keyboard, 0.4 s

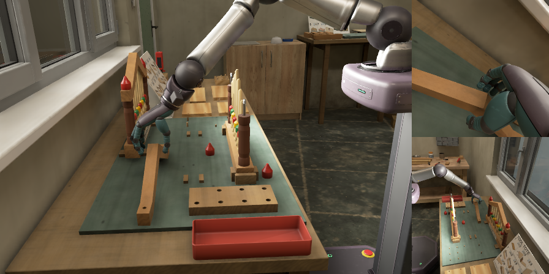R -163 389 949, 0 100 -1, -100 0 1, 54, tips 15 13 124, 21 81 125, 4 82 125, -12 81 121, -28 83 109. Base. Camera 510, -1 35 94, 100 3 0

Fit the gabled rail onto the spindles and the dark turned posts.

> x15 thumb 0 9 -1 index 0 -8 0 middle 0 -8 0 ring 0 -5 0 little 0 -5 0
